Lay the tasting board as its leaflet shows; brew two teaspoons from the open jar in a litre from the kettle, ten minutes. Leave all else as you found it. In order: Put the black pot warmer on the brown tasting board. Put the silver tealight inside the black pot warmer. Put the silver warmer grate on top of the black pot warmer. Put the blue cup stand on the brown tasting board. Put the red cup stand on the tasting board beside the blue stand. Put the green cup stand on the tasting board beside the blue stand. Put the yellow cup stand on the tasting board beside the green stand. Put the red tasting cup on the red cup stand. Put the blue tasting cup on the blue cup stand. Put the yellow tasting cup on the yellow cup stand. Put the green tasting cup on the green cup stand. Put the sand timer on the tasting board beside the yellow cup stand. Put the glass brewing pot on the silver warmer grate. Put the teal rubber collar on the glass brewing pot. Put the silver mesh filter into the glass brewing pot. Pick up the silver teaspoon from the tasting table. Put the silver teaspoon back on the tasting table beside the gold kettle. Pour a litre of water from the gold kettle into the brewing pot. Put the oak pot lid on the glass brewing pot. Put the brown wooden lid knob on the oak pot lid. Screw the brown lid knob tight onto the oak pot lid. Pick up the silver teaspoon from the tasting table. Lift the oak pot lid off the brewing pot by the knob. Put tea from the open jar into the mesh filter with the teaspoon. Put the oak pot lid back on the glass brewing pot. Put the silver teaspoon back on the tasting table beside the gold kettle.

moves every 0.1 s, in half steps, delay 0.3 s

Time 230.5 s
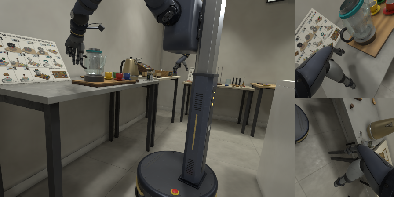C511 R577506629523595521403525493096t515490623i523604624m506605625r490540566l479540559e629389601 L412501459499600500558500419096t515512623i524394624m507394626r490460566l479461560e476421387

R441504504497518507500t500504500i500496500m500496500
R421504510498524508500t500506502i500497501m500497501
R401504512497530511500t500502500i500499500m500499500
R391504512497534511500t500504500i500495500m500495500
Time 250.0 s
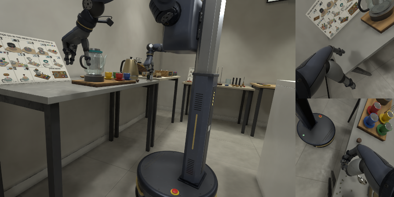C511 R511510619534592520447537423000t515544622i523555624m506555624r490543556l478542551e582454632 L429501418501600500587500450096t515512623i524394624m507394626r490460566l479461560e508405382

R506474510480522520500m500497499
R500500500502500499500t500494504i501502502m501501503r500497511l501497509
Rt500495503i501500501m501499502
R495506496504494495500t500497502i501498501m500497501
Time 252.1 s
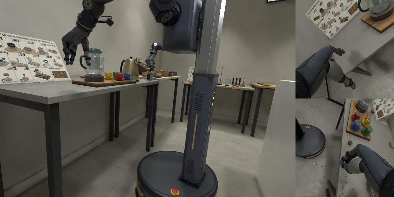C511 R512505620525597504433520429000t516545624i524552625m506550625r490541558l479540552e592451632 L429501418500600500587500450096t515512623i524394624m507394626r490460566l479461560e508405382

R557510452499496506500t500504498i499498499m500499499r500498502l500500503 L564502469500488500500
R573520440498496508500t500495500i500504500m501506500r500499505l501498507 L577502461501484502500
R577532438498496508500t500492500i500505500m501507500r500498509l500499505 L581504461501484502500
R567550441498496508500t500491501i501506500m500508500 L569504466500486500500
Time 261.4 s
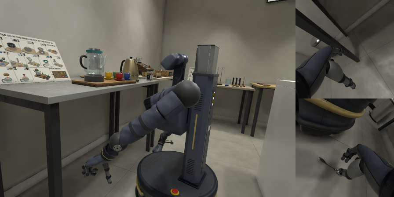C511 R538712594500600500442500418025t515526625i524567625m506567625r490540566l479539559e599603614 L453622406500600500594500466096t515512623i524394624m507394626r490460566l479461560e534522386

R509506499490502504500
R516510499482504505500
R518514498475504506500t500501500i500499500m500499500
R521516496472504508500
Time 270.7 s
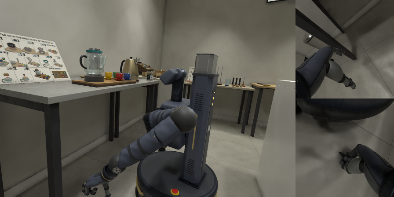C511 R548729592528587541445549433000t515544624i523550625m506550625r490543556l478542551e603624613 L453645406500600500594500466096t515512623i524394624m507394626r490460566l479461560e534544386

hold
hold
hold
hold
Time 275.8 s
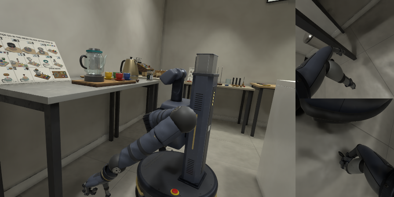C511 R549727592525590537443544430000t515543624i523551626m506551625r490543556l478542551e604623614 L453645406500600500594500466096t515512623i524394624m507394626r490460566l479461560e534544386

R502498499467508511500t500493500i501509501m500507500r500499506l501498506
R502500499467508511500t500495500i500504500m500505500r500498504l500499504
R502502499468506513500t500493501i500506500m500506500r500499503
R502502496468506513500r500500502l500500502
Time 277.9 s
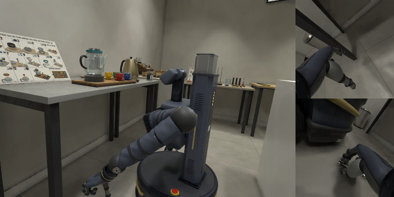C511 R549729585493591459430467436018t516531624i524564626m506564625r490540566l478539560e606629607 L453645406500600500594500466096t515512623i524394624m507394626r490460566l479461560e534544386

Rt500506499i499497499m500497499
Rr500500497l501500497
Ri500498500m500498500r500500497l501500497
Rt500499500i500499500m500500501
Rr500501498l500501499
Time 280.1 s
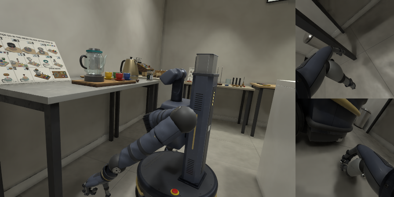C511 R549730584493591459431466436000t516542622i523556624m506557623r490542558l479541553e606630606 L453645406500600500594500466096t515512623i524394624m507394626r490460566l479461560e534545386

R500498500i500499499m500499500
Rt500499501i500498500m500499501r500498509l501498508
Rt500501501m500497501l500498507
Ri500498501m500497501
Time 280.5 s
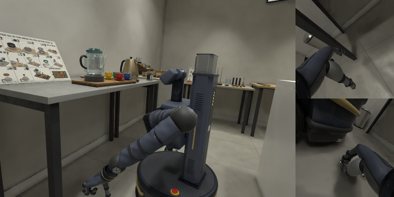C511 R549730584493591459431466436003t515539623i523556625m506558624r490542558l479541552e606630607 L453645406500600500594500466096t515512623i524394624m507394626r490460566l479461560e534545386

Rt500503500i500496500m500496500
Rt500499500i500495500m500495500
Rt500502499i500499499m500499499r500500499
Rt500504499i500500499m500500499l500500499
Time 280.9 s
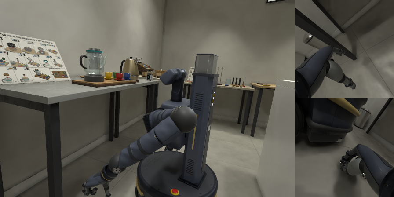C511 R549730584493591459431466436001t515539624i523555626m506555625r490540566l479539560e606630607 L453645406500600500594500466096t515512623i524394624m507394626r490460566l479461560e534545386

Rt500503499i500502499m500502499
Rt500498500i500504500m500504500l501500500
Rt500494501i500505501m500505501r500500501
hold
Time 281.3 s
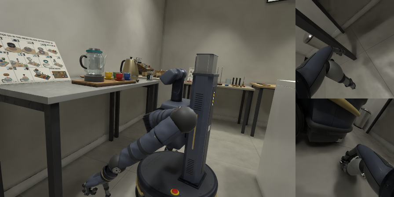C511 R549730584493591459431466436000t515541623i524553625m506553624r490540565l478539559e606630607 L453645406500600500594500466096t515512623i524394624m507394626r490460566l479461560e534545386

hold
Rt500496500i500503500m500504500
Rt500495500
hold
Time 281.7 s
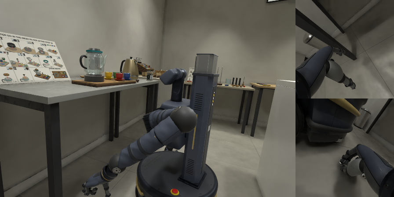C511 R549730584493591459431466436006t515537624i524558626m506557625r490540566l479539559e606630607 L453645406500600500594500466096t515512623i524394624m507394626r490460566l479461560e534545386

Rt500495501
Rt499493501i500503500m500502500
Rt499493501m500502500
R500500500t499490501i500504500m500504500
Rt499490501
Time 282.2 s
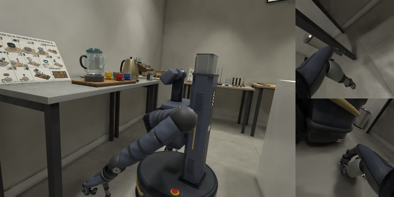C511 R549730584493591459431466436012t515534624i524561625m506561625r490540566l479539559e606630607 L453645406500600500594500466096t515512623i524394624m507394626r490460566l479461560e534545386

Rt499490501
hold
Rt499491501
hold
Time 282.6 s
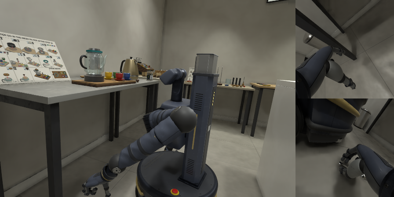C511 R548729584493591459431466436021t515529624i524565625m506565625r490540566l479539559e606629607 L453645406500600500594500466096t515512623i524394624m507394626r490460566l479461560e534545386

R501500502t499491502
R503496505497502502500
R505490508494502506500
R506484510489504512500t499495501
R507478512482506516500t500502500
R508484509480508520500t501506499
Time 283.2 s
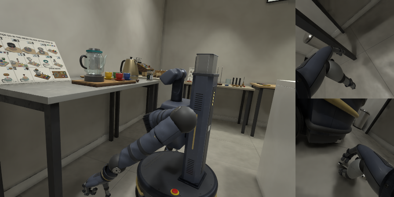C511 R549728585491590457431464438027t515522625i524565625m506565625r490540566l479539559e607629607 L453645406500600500594500466096t515512623i524394624m507394626r490460566l479461560e534545386

R509490506480508520500t501507499e489532467
R509494504480506520500e480540461
R511496503480506520500e469542465
R511498503480506520500e458540470
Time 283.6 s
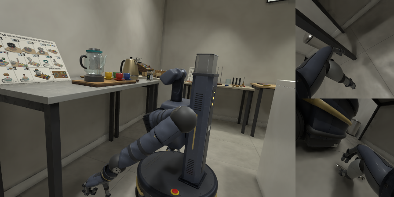C511 R550724587476581446434446448024t515526625i524565625m506565625r490540566l479539559e606633602 L453645406500600500594500466096t515512623i524394624m507394626r490460566l479461560e534544386

R509496504480506517500e445534476
R506496501485504514500
R503498501491502508500
hold
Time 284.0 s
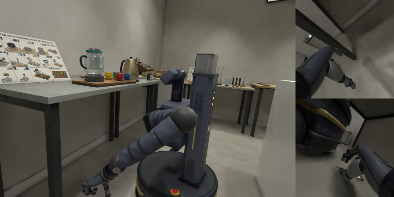C511 R552723587464569437440431459022t515528625i524565625m506565625r490540566l479539559e601640597 L453645406500600500594500466096t515512623i524394624m507394626r490460566l479461560e534545386

R500500500500500500500
R500500500500500500500
hold
hold
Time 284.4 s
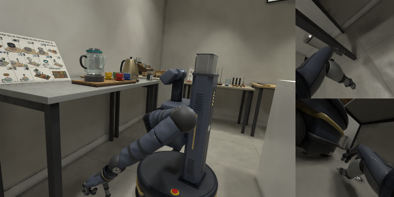C511 R552722587459563434444425465022t515528625i524565625m506565625r490540566l479539559e591644594 L453645406500600500594500466096t515512623i524394624m507394626r490460566l479461560e534544386

R500498500
Re518498503 L500504500
Re536500505 L500512500e500512500
Re549504507 L500522500e500520500
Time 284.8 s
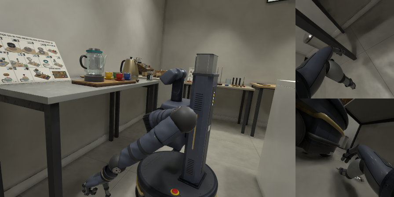C511 R552722587459562434444425465022t515528625i524565625m506565625r490540566l479539559e592644594 L453645406500600500594500466096t515512623i524394624m507394626r490460566l479461560e534544386

Re555506508 L500528500e500528500
Re554508511 L500532500e501532502
Re551508510 L500534500e501536502
Re544508510 L500534500e503536501
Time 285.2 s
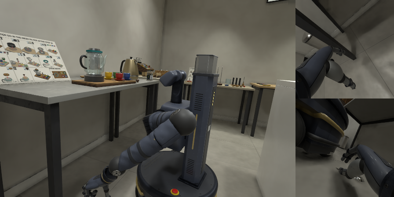C511 R552722587459563434443426464022t515528625i524565625m506565625r490540566l479539559e598644595 L453649406500600500594500466096t515512623i524394624m507394626r490460566l479461560e534547386

Re537508510 L500534500e502534499
Re530508507 L500530500e500530500
R500500500e522508505 L500524500e500524500
Re512506504 L500516500e500518500
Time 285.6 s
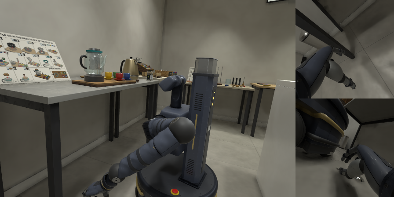C511 R552722587459563434443426464022t515528625i524565625m506565625r490540566l479539559e611646598 L453657406500600500594500466096t515512623i524394624m507394626r490460566l479461560e534557386

L500510500e500508500
Le500502500
hold
hold
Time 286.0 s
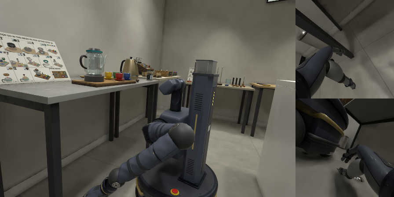C511 R552722587459563434443426465022t515528625i524565625m506565625r490540566l479539559e614648599 L453661406500600500594500466096t515512623i524394624m507394626r490460566l479461560e534561386

L500500500
Rt500501500m500499500
R499504498
R499508498t500502500i500498500
R498516497t500503499m500499500r500500499e488520484
R495524496t500501500i500499500r501500500e481528474
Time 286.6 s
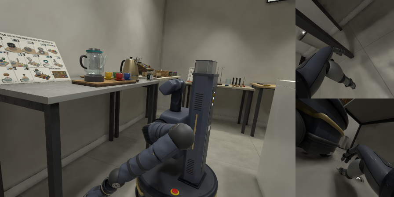C511 R552722587459563434443425465021t515529625i524565625m506565625r490540566l479539559e614648599 L453661406500600500594500466096t515512623i524394624m507394626r490460566l479461560e534561386

R492524491t500503500i500499500
R492516491t500506498i500497499m500497499r500500498l500501499
R492510491t499500500i500499500m501500500r499500500l500501500
R492506491m500499500l500500501
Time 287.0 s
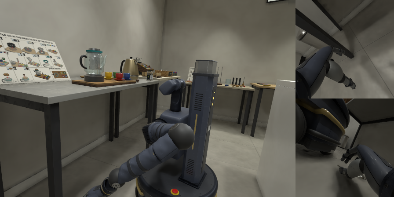C511 R551726586459562434444425465018t516531624i524563625m506564625r490540566l479539559e612651596 L453661406500600500594500466096t515512623i524394624m507394626r490460566l479461560e534561386

R492504491r500500501
R496502493
hold
hold
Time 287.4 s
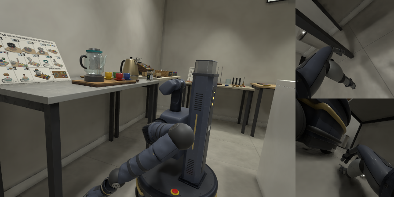C511 R550728584459563434444425465016t515532624i524562625m506563625r490540566l479539560e610654594 L453661406500600500594500466096t515512623i524394624m507394626r490460566l479461560e534561386

Rt500502500i500498500m500499500
R501502502t501503500l500500499
R504504502t501508498i499496499m500497499r500500498l500500498
R503504501t500504500i500496500m500496500r500501500l500500499
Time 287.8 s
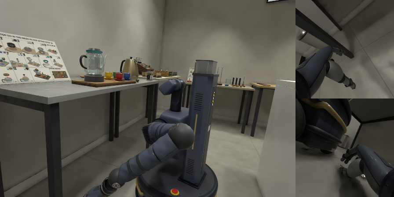C511 R549728584459563434444425465016t515531624i524562625m506562625r490540566l479539560e610654594 L453661406500600500594500466096t515512623i524394624m507394626r490460566l479461560e534561386

R501502502t500503500i500498500m500499500r500501500
Rt499499501i500499500m500499501r500500501l500500501
Rt500501500i500499500m500499500
Rt500505498i500497499m500497499r500500498l500500499
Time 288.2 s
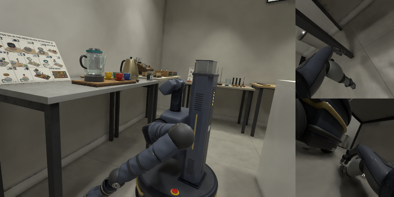C511 R550729584459562434444425465006t515537624i524558625m506559625r490541566l479539559e609654594 L453661406500600500594500466096t515512623i524394624m507394626r490460566l479461560e534561386

Rt500504500i500496500m500495500r500499500l501500500
R500502500i500496500r500500501
Rt500501501i500497501m500497501r500500501l500500501
Rt500503500i500496500m500496500
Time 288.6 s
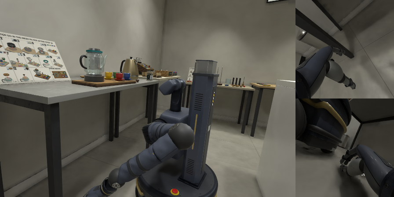C511 R550729584459563434444425465001t515540623i523555625m506556625r490540565l479539559e609654594 L453661406500600500594500466096t515512623i524394624m507394626r490460566l479461560e534561386

Rt500503499i500498499m500498499
Rt501508497i499496498m500496498r500500498l500500498
Rt501512496i499495498m500495497r500500497l501500497
Rr500500497
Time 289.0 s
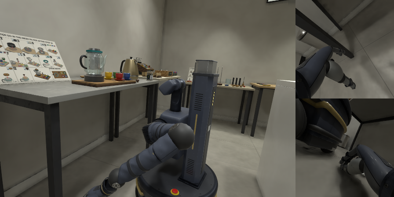C511 R550729584459563434444425465000t515541624i524552625m506552625r490540566l478539560e609654594 L453661406500600500594500466096t515512623i524394624m507394626r490460566l479461560e534561386

Rr500500497l501501497
Rt501509497r500500497
Ri498495498r500500497l501501498
Rr500500497l500500498
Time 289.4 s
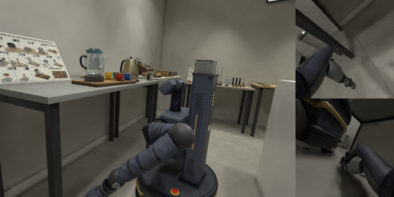C511 R550729584459563434444425465000t515544623i524551625m506551624r490540563l479539557e609654594 L453661406500600500594500466096t515512623i524394624m507394626r490460566l479461560e534561386

Rl500500498
Rr500501497l500500498
Rr500500498
R500498500t500505498i499497499m499498499r500500501l500500501
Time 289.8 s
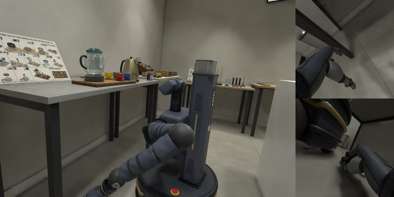C511 R550729584459563434444425465000t515544624i524552625m507551624r490540559l479540553e609654594 L453661406500600500594500466096t515512623i524394624m507394626r490460566l479461560e534561386

Rt500498500i500501500m500502500r500499504l501498503
R497496499t500488501i501511501m500510501r499500508l500499504
R494494499i501511501l500499503
R497496499500504500500i500507500l500500502
R501498497499510498500l500500502
